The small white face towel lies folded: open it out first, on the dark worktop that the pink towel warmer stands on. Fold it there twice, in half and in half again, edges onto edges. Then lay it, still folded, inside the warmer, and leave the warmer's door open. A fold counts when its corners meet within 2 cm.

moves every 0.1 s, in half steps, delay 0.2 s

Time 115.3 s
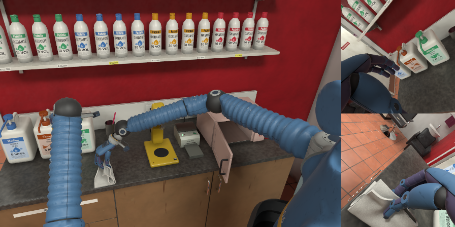C530 R425718494497600499406497466006t514525644i523545643m506547643r489542638e565630517 L402645452485596522558527423116t515527639i523389642m506389642r490388637e456664317

L491608486522522509500
L492608488522522509500
L491608490523522507500
L490608487523522507500
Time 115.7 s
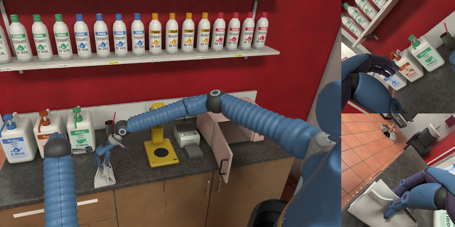C530 R425718494497600499406497466006t514525644i523545643m506547643r489542638e565630517 L399668449484590541542543421116t515527639i523389642m506389642r490388637e463682305

L490606487524522509500
L490608487524522509500
L489608489523522507500
L489608489523522507500
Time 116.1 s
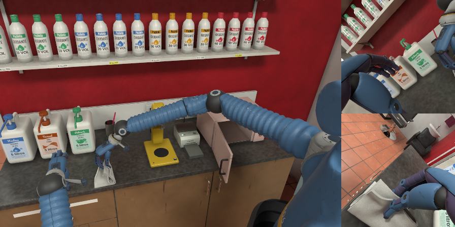C530 R425718494497600499406497466006t514525644i523545643m506547643r489542638e565630517 L397687448486582555528557423116t515527639i523389642m506389642r490388637e468692299

L491604490522522509500
L491598490522520511500
L494574493516516508500
L497550497511512504500
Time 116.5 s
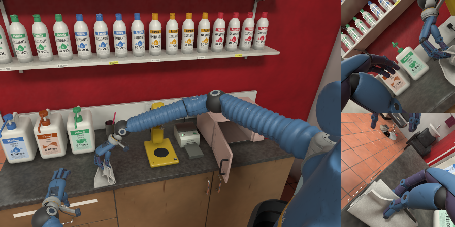C530 R425718494497600499406497466006t514525644i523545643m506547643r489542638e565630517 L394713446492570571511572431116t515527639i523389642m506389642r490388637e482710305

L499520497
hold
L503496499
hold
